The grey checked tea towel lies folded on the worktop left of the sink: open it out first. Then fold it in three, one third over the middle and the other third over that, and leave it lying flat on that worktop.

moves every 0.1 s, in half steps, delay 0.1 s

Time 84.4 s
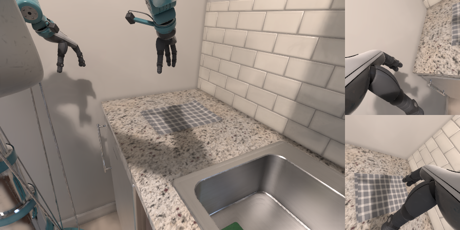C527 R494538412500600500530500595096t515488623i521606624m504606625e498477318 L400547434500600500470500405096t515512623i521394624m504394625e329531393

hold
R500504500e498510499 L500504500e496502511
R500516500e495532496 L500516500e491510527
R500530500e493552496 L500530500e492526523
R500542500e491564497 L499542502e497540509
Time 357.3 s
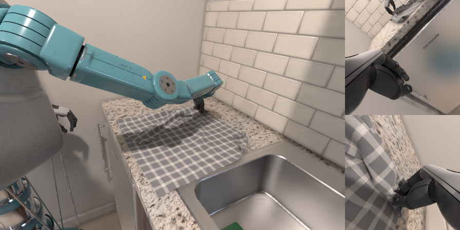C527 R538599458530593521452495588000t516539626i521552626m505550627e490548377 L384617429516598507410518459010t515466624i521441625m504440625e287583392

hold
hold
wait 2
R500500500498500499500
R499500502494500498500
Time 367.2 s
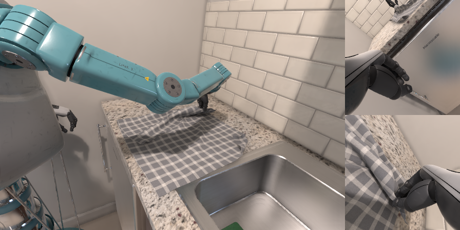C527 R539591446521597514455497589000t516536625i522549625m505550627e495547367 L385617429516598507410518459010t515466624i521441625m504440625e287583392

R528510448506506506500
R528516448506506506500
R526520454506506506500
R522524461508504507500
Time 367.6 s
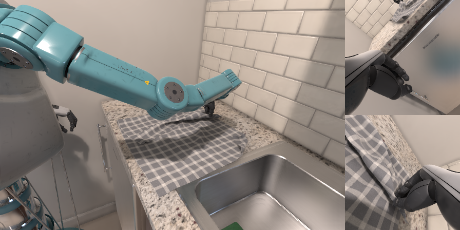C527 R544594435518597517459491591000t516536625i522549625m505550627e496548360 L385617429516598507410518459010t515466624i521441625m504440625e287583392

R514526471506504506500
R508526482504504506500
R504516493
hold
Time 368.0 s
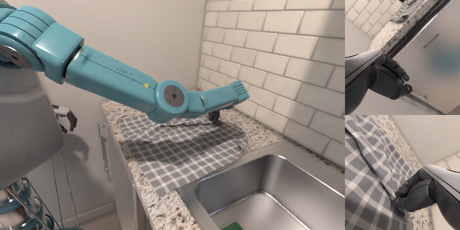C527 R548599429514597522463485591000t515536625i522549625m505550627e496549358 L385617429516598507410518459010t515466624i521441625m504440625e287583392

hold
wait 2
Rt503530487i497483492m500490494
Rt501513494i499498498m499502498
Rt500493499i500516501m498516499
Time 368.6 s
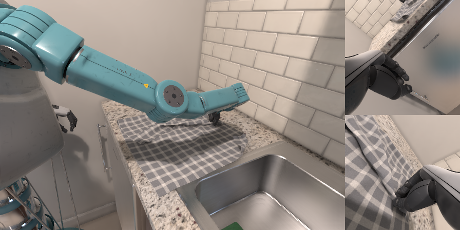C527 R548599429513597522463485592000t516536625i522549625m506550627e496549358 L385617429516598507410518459010t515466624i521441625m504440625e287583392

Rt499485499i500521500m498520499
Rt500483500i499521499m499518499
Rt500490500i499511499m500509500
Rm500502500
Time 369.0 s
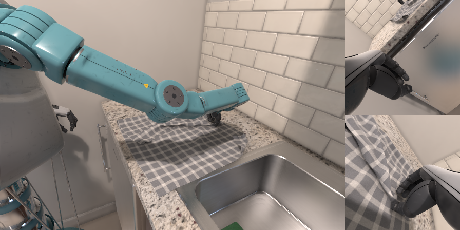C527 R548599429513597522463485592023t515528624i522565626m504567625e496549358 L385617429516598507410518459010t515466624i521441625m504440625e287583392

Ri500500501
hold
hold
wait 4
R501492498
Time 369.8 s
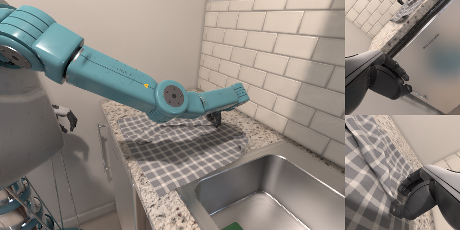C527 R548599429513597522463485592035t515522624i521572626m504571625e496549358 L385617429516598507410518459010t515466624i521441625m504440625e287583392

R501480496
R503468492
R499460491499506502500
R493464489497514503500
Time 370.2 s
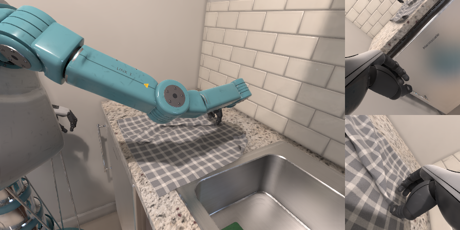C527 R548596428513597522463485592035t515522624i521572626m504571625e497548357 L385617429516598507410518459010t515466624i521441625m504440625e287583392

R485472489494522504500
R481480487491530508500e502498444
R477482488490532509500
R477484488490532509500
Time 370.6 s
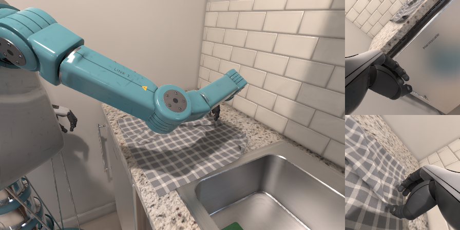C527 R545589425513598514481489597035t515522624i521572626m504571625e497548346 L385617429516598507410518459010t515466624i521441625m504440625e287583392

R478484490493530508500
R484486492494524506500
R487492494496518505500
R493496496497510503500
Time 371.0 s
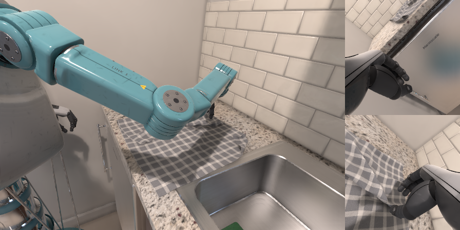C527 R541586423510599507499493600035t515522624i521572626m504571625e498546338 L384617429516598507410518459010t515466624i521441625m504440625e287583392

hold
hold
hold
R500496500 L500496500
R500482500e498486499 L500484500e501486503
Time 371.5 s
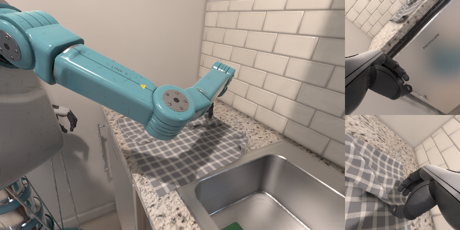C527 R540585422509599505504495600035t515522624i521572626m504571625e498546337 L385617429516598507410518459010t515466624i521441625m504440625e287583392

R500466500e497472501 L500466500e501468503
R500452500e497462501 L500452500e501456503
R498448499e497458501 L500448500e501456503
R500452500e497458501 L499452502e501456503
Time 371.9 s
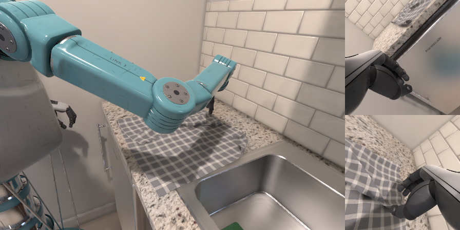C527 R540579422509599505504494600035t515522624i521572626m504571625e497541338 L385611429516598507410518459010t515466624i521441625m504440625e287578393

R500456500e497460501 L500456500e500456500
R500460500e497462501 L500458500e500456500
R500462500e497462501 L500460500e500458500
R500462500e497464501 L500462500e500458500
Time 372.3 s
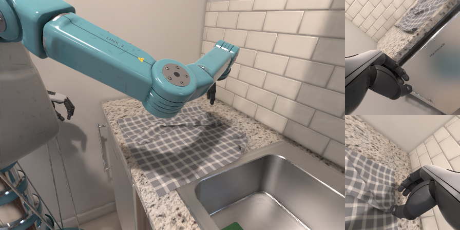C527 R540569422509599505504494600035t515522624i521572626m504571625e497532338 L385601429516598507410518459010t515466624i521441625m504440625e288569393

R500466500e495466503 L500466500e500458500
R500478500e495472503 L500478500e499462497
hold
hold
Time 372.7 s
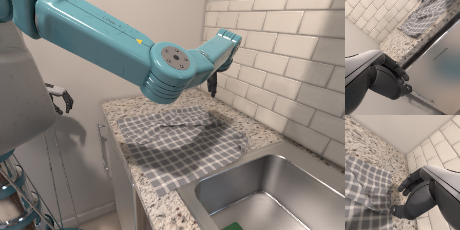C527 R540562422509599505504494600035t515522624i521572626m504571625e496525339 L385594429516598507410518459010t515466624i521441625m504440625e287560393

hold
R502498501
hold
R494500498500502500500
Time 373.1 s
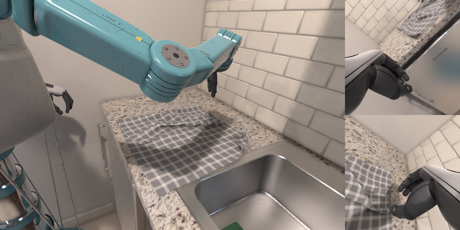C527 R540562422509599505504494600035t515522624i521572626m504571625e496524339 L384594429516598507410518459010t515466624i521441625m504440625e287559393

R484504492
R467508485499502502500
R448514474498504506500
R429520466497506508500
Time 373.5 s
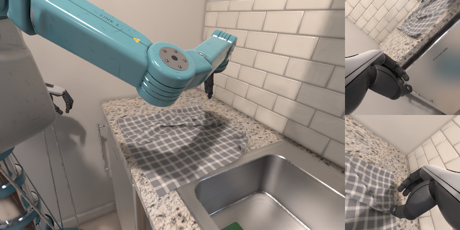C527 R535563420508600505505495600035t515522624i521572626m504571625e495525335 L385594429516598507410518459010t515466624i521441625m504440625e287559393

R416524461496506507500
R408526459496506507500
R405528456496508507500
R407530456497508508500
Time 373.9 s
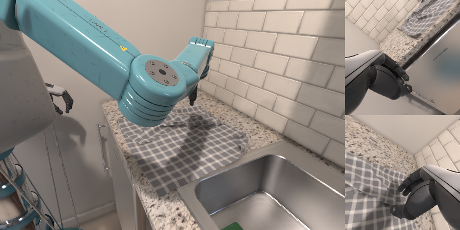C527 R517569412504600502510498599035t515522624i521572626m504571625e490528322 L385594429516598507410518459010t515466624i521441625m504440625e287559393

R408534459497508508500
R410540461499508504500
R408544461499506502500e435538455
R411542464499506502500
